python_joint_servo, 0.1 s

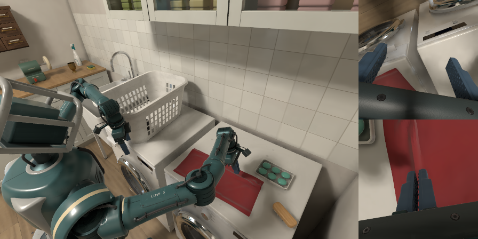R joints 93 33 -102 56 78 -87 -78, 619 -362 903, 7 -34 -94, -98 -20 0, 4. L joints 118 28 -89 123 -67 86 -121, 311 47 1045, 8 -6 -100, 58 81 0, 86. Torso joints 343. Camera 70 -585 1614, 55 59 -58, 69 -72 -7
right.servo_j([1.630, 0.580, -1.777, 0.969, 1.361, -1.521, -1.362])
right.gripper.move(0.004)
left.servo_j([2.051, 0.497, -1.550, 2.144, -1.166, 1.501, -2.110])
left.gripper.move(0.086)
torso.move(0.343)

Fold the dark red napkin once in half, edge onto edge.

right.servo_j([1.627, 0.651, -1.808, 0.996, 1.272, -1.492, -1.397])
right.gripper.move(0.007)
